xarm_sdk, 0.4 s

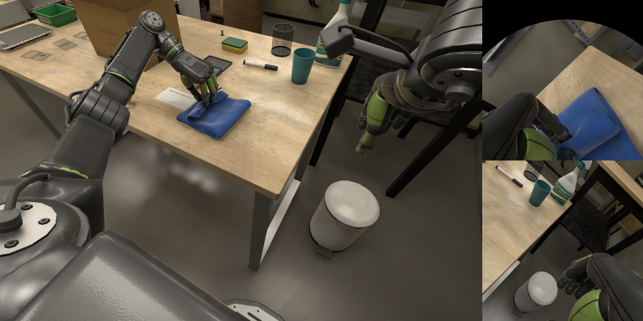R 428 -2 1075, 0 1 -100, 100 9 0, 43, tips 15 18 124, 21 76 125, 4 75 125, -13 76 121, -27 78 109. L 522 404 930, 9 -22 -97, 2 97 -22, 4, tips 15 -31 124, 20 -50 125, 4 -49 126, -13 -47 122, -28 -49 110. Camera 90 40 1343, 55 31 -78, 50 -87 0
right.set_servo_cartesian([427.8, -1.7, 1074.6, -180.0, -0.4, 95.0])
right.set_gripper_position(377)
right.move_thumb(15.4, 17.9, 124.4)
right.move_index(21.3, 75.7, 124.9)
right.move_middle(3.9, 75.5, 125.1)
right.move_ring(-12.7, 75.8, 121.2)
right.move_little(-27.2, 78.2, 108.9)
left.set_servo_cartesian([521.7, 403.8, 930.1, -167.1, 5.4, 179.9])
left.set_gripper_position(32)
left.move_thumb(14.6, -30.9, 124.3)
left.move_index(19.7, -49.7, 125.3)
left.move_middle(4.3, -49.4, 126.4)
left.move_ring(-12.9, -47.4, 122.0)
left.move_little(-28.1, -49.0, 109.7)

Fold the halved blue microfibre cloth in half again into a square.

right.set_servo_cartesian([427.9, -1.8, 1074.6, -180.0, -0.4, 95.0])
right.move_thumb(15.5, 18.0, 124.4)
right.move_index(21.3, 75.5, 124.8)
right.move_middle(3.9, 76.1, 124.8)
right.move_little(-27.1, 78.4, 108.9)
left.set_servo_cartesian([521.7, 403.7, 930.2, -167.1, 5.4, 179.9])
left.set_gripper_position(506)
left.move_thumb(15.1, -9.9, 123.9)
left.move_index(20.7, -82.4, 125.0)
left.move_middle(4.3, -81.9, 125.2)
left.move_ring(-13.3, -81.5, 121.8)
left.move_little(-28.5, -82.1, 109.9)
